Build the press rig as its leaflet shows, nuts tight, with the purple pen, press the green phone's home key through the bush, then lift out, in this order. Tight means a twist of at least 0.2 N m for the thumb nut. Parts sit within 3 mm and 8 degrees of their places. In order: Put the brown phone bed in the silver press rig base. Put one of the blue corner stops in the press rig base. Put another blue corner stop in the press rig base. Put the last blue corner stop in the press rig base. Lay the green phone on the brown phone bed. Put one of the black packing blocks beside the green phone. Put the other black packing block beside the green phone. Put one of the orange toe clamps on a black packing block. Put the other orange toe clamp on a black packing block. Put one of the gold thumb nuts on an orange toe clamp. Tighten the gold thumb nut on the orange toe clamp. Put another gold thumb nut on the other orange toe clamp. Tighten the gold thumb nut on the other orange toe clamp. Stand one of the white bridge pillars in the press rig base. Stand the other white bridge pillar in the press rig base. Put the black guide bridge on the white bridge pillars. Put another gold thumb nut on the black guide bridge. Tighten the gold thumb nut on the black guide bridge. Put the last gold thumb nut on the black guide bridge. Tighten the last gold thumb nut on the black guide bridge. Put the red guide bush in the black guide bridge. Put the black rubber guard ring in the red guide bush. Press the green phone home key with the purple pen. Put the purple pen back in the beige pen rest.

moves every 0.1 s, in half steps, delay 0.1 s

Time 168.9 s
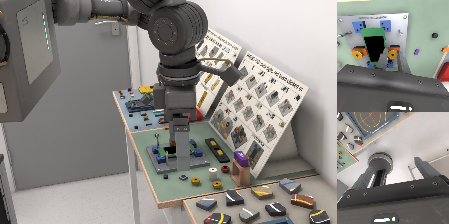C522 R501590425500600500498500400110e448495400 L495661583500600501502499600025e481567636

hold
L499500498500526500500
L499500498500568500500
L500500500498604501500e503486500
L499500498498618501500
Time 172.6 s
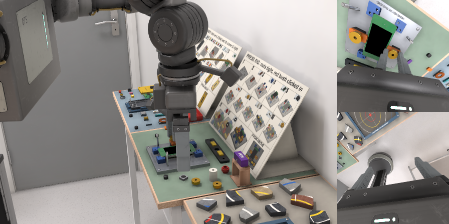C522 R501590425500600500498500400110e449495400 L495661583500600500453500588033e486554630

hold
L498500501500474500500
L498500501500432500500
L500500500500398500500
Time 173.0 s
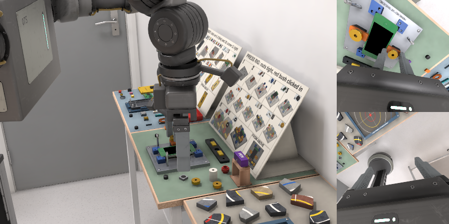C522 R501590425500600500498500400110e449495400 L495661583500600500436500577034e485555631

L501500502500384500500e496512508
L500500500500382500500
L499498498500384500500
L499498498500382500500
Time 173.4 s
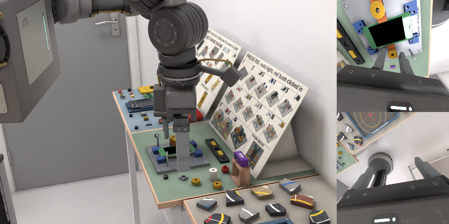C522 R501590425500600500498500400110e448495400 L495661583500600500401500516034e485557632

L500500500500382500500
L501502502500382500500e495516506
L500500500500384500500
L500500500500384500500
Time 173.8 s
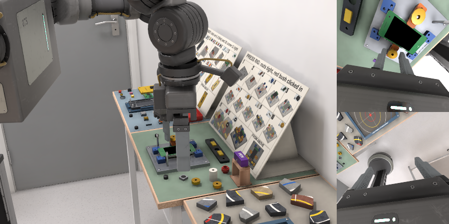C522 R501590425500600500498500400110e448495400 L495661583500600500421500438034e483560634

L500500500500384500500e495514506
L500500500500384500500
L500500500500382500500
L498502501500382500500e497510502
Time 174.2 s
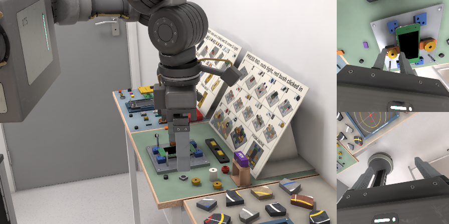C522 R501590425500600500498500400110e448495400 L495661583500600500502500400034e482564636

L500500500500384500500
L500500500500384500500
L500500500500380500500
L500500500500382500500e497510502
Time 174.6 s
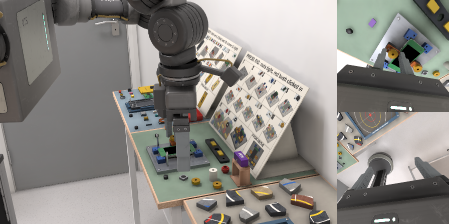C522 R501590425500600500498500400110e448495400 L495661583500600500574499433034e481567636

L500500500500382500500e503492498
L500500500500382500500
L500498500500384500500
L500500500500384500500e497510502
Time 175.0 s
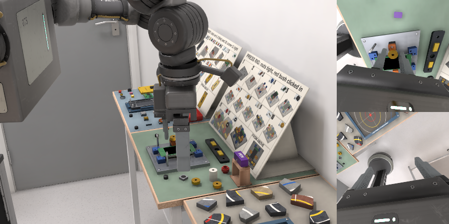C522 R501590425500600500498500400110e448495400 L495661583501600500600499509034e481567636

L498502501500382500500e503492498
L500502500498382501500
L500500500498382501500e500500500
L500498500500384500500
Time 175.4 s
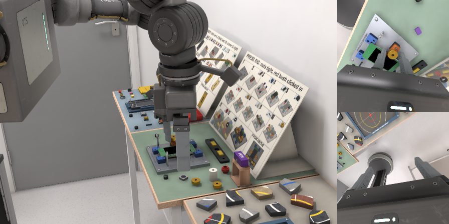C522 R501590425500600500498500400110e448495400 L495661583500600500561500579034e481567636

L500498500500384500500
L500500500500406500500
L500500500500452500500
L500500500500486500500
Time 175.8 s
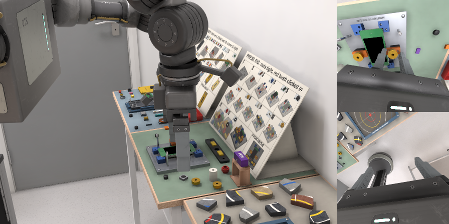C522 R501590425500600500498500400110e448495400 L495661583500600500505500600034e480569637

hold
L500500500500500500466
hold
hold
hold
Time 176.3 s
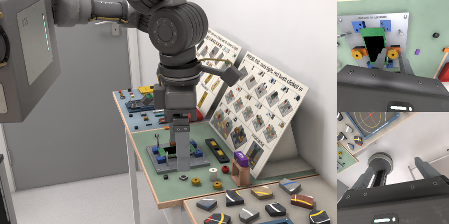C522 R501590425500600500498500400110e448495400 L496661583500600500502500600033e480569637

hold
hold
L498500501500526500500
L498500501500568500500e505486496
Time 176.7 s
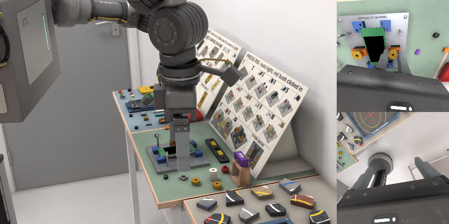C522 R501590425500600500498500400110e448495400 L496661583500600500508500600024e480569637

L498500501500602500500
L498500501500614500500
L500500500500618500500
L500500500500616500500e507484493
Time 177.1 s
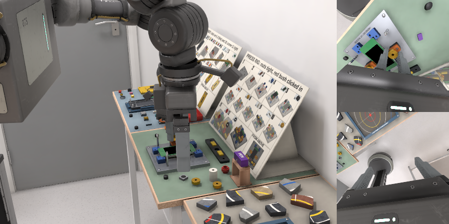C522 R501590425500600500498500400110e448495400 L495661583500600500567500575024e481567636

L500500500500618500500
L500500500500618500500
L500500500502618499500
L498500501502618499500e507484490
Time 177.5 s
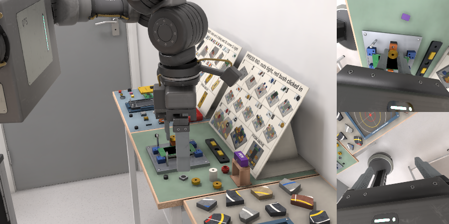C522 R501590425500600500498500400110e448495401 L495661583500600500600500502024e482564636

L500500500502618499500
L500500500500616500500
L500500500500618500500e505484494
L500500500500616500500
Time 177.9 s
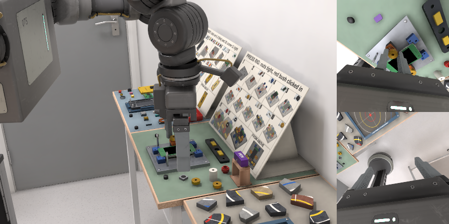C522 R501590425500600500498500400110e448495400 L495661583500600500569500428024e483561634

L500500500500616500500
L500500500500616500500e505482494
L500500500500618500500
L500500500500618500500
